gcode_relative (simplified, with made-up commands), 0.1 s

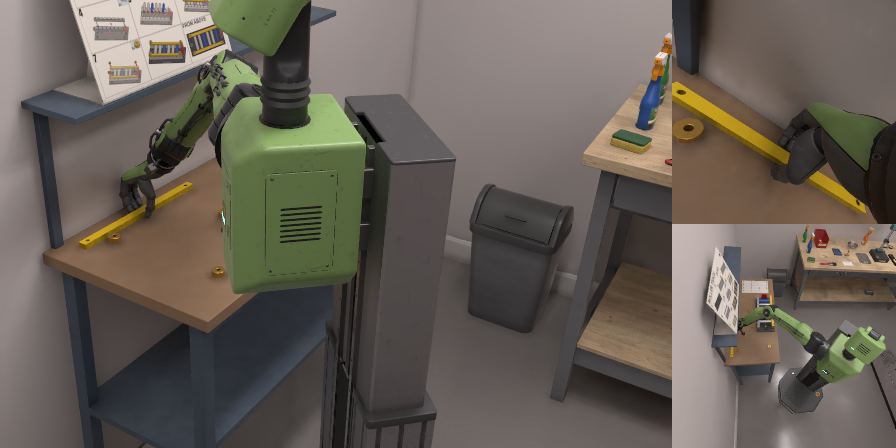R 230 -747 13, 0 0 -100, 70 -71 0, 33, tips 15 23 124, 21 70 125, 4 71 125, -12 71 122. Base. Camera 269 1026 964, -24 -84 -49, -97 25 5

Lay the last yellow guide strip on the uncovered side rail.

G91 G1 X0.0 Y0.0 Z0.0 A0.0 B0.0 C0.0 S29.6
M100 (thumb) -0.2 2.1 0.0
M100 (index) 0.2 -3.3 0.0
M100 (middle) 0.0 -1.9 0.0
M100 (ring) 0.0 -2.9 0.0
